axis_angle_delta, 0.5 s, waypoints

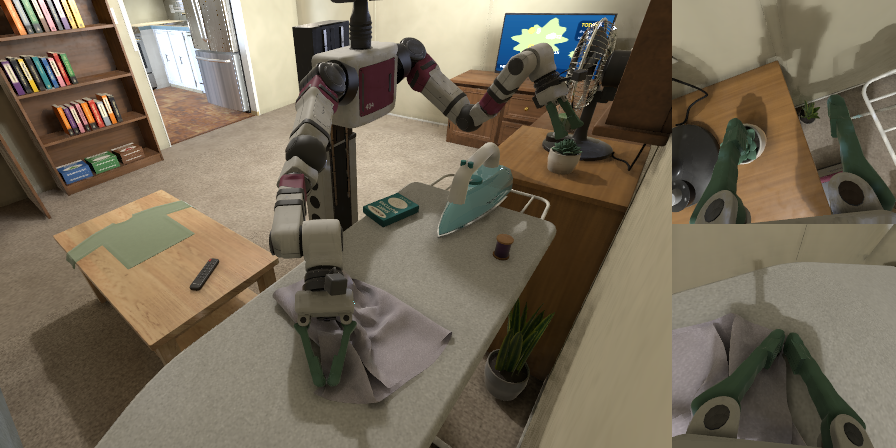R 539 -724 899, 56 -64 -53, -75 -66 0, 2. L 605 194 991, 61 -11 -78, -11 -99 5, 100. Camera 765 -923 1367, -56 60 -57, 76 65 -6

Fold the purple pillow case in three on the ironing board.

right position: 0.4 1.0 3.0; rotation: 0.63 0.37 -0.68 0.4; gripper: 0.5
left position: 0.0 -0.1 0.0; rotation: -0.93 0.30 0.19 0.1
